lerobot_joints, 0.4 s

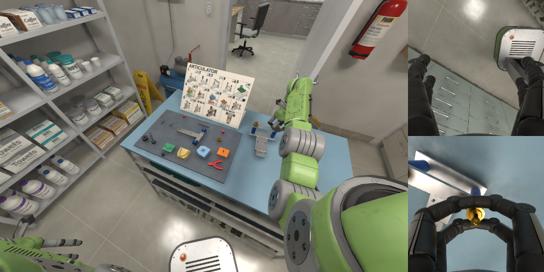R joints 31 38 50 11 138 122 -165, 577 -498 86, 0 0 -100, 3 -100 0, 0, tips 18 -5 131, 18 3 131, -18 3 131, -18 -4 131. L joints 66 -53 94 76 106 164 130, 202 461 86, 0 0 -100, 0 -100 0, 126, tips 18 74 147, 18 -74 147, -18 -74 147, -18 74 147. Torso joints 744. Base. Head -10 50. Camera 109 -14 686, 63 -11 -77, -17 -98 0
{"right_j1.pos": 31.2, "right_j2.pos": 37.8, "right_j3.pos": 50.4, "right_j4.pos": 10.6, "right_j5.pos": 137.6, "right_j6.pos": 122.5, "right_j7.pos": -165.5, "right_grip.pos": 0, "right_thumb_x.pos": 18.4, "right_thumb_y.pos": -4.6, "right_thumb_z.pos": 130.5, "right_index_x.pos": 18.4, "right_index_y.pos": 2.6, "right_index_z.pos": 130.6, "right_middle_x.pos": -18.4, "right_middle_y.pos": 3.4, "right_middle_z.pos": 131.1, "right_ring_x.pos": -18.4, "right_ring_y.pos": -3.8, "right_ring_z.pos": 131.2, "left_j1.pos": 65.5, "left_j2.pos": -52.8, "left_j3.pos": 94.4, "left_j4.pos": 76.4, "left_j5.pos": 106.0, "left_j6.pos": 163.7, "left_j7.pos": 130.5, "left_grip.pos": 100, "left_thumb_x.pos": 18.4, "left_thumb_y.pos": 74.0, "left_thumb_z.pos": 146.6, "left_index_x.pos": 18.4, "left_index_y.pos": -74.1, "left_index_z.pos": 146.5, "left_middle_x.pos": -18.4, "left_middle_y.pos": -74.1, "left_middle_z.pos": 146.5, "left_ring_x.pos": -18.4, "left_ring_y.pos": 74.1, "left_ring_z.pos": 146.5, "t1.pos": 744.2, "forward.pos": 0.0, "left.pos": 0.0, "turn_left.pos": 0.0, "pan.pos": -10.0, "tilt.pos": 50.3}

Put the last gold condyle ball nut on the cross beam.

{"right_j1.pos": 31.2, "right_j2.pos": 37.4, "right_j3.pos": 49.9, "right_j4.pos": 11.1, "right_j5.pos": 138.0, "right_j6.pos": 121.9, "right_j7.pos": -165.2, "right_grip.pos": 0, "right_thumb_x.pos": 18.4, "right_thumb_y.pos": 3.4, "right_thumb_z.pos": 124.4, "right_index_x.pos": 18.4, "right_index_y.pos": -9.3, "right_index_z.pos": 121.6, "right_middle_x.pos": -18.4, "right_middle_y.pos": -9.5, "right_middle_z.pos": 121.1, "right_ring_x.pos": -18.4, "right_ring_y.pos": 9.2, "right_ring_z.pos": 121.2, "left_j1.pos": 65.5, "left_j2.pos": -52.9, "left_j3.pos": 94.5, "left_j4.pos": 76.4, "left_j5.pos": 106.0, "left_j6.pos": 163.7, "left_j7.pos": 130.5, "left_grip.pos": 100, "left_thumb_x.pos": 18.4, "left_thumb_y.pos": 74.0, "left_thumb_z.pos": 146.6, "left_index_x.pos": 18.4, "left_index_y.pos": -74.1, "left_index_z.pos": 146.5, "left_middle_x.pos": -18.4, "left_middle_y.pos": -74.1, "left_middle_z.pos": 146.5, "left_ring_x.pos": -18.4, "left_ring_y.pos": 74.1, "left_ring_z.pos": 146.5, "t1.pos": 744.1, "forward.pos": 0.0, "left.pos": 0.0, "turn_left.pos": 0.0, "pan.pos": -9.9, "tilt.pos": 50.3}
